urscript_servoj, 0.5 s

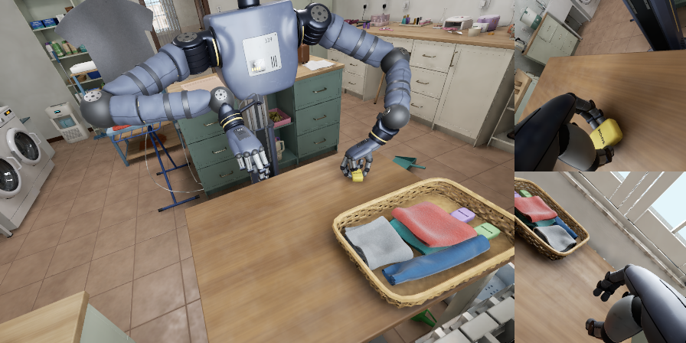R joints 72 61 -95 141 24 -74 82, 431 -170 182, 13 2 -99, 98 14 14, 35, tips 15 22 125, 24 72 126, 6 72 125, -10 40 66, -22 39 59. L joints 41 52 -68 99 94 -64 -93, 413 187 19, 18 -5 -98, 52 85 5, 31, tips 15 -25 124, 23 -71 125, 6 -70 125, -10 -40 60, -21 -40 54. Torso joints 815. Base. Camera 956 -301 584, -78 19 -59, 34 93 -15
servoj([1.2645, 1.0650, -1.6533, 2.4578, 0.4255, -1.2912, 1.4318]) # right
rq_move(163) # right
set_thumb([0.015, 0.022, 0.125]) # right
set_index([0.024, 0.072, 0.126]) # right
set_middle([0.006, 0.072, 0.125]) # right
set_ring([-0.010, 0.040, 0.066]) # right
set_little([-0.022, 0.039, 0.059]) # right
servoj([0.7215, 0.9129, -1.1793, 1.7284, 1.6406, -1.1193, -1.6185]) # left
rq_move(172) # left
set_thumb([0.015, -0.025, 0.124]) # left
set_index([0.023, -0.071, 0.125]) # left
set_middle([0.006, -0.070, 0.125]) # left
set_ring([-0.010, -0.040, 0.060]) # left
set_little([-0.021, -0.040, 0.054]) # left
set_torso([0.815])
set_base([0.000, 0.000, 0.0000])

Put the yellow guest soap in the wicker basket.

rq_move(164) # right
set_little([-0.021, 0.039, 0.059]) # right
servoj([0.7524, 0.9532, -1.1476, 1.8000, 1.6543, -1.1403, -1.5299]) # left
rq_move(211) # left
set_thumb([0.016, -0.041, 0.120]) # left
set_index([0.022, -0.062, 0.123]) # left
set_middle([0.006, -0.062, 0.122]) # left
set_ring([-0.010, -0.041, 0.058]) # left
set_little([-0.021, -0.041, 0.052]) # left
